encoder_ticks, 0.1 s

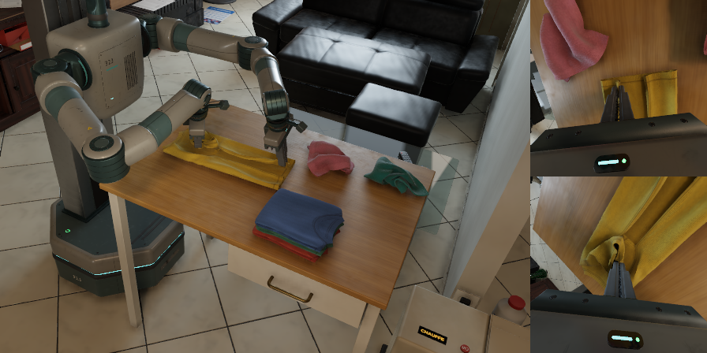R joints 87 32 -81 120 -76 79 -125, 452 -29 804, -20 32 -93, 49 -79 -38, 2. L joints 94 5 -92 62 -98 100 -122, 734 47 792, 7 26 -96, 5 -96 -26, 4. Torso joints 501. Base. Camera 1189 -1152 1728, -31 72 -62, 89 45 7
3036,2418,1127,3410,1178,2952,625,2,3113,2103,998,2748,933,3189,657,4,501,0,0,2048

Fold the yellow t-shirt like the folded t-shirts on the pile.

3038,2423,1130,3411,1184,2955,620,0,3113,2103,998,2748,933,3189,657,0,501,0,0,2048
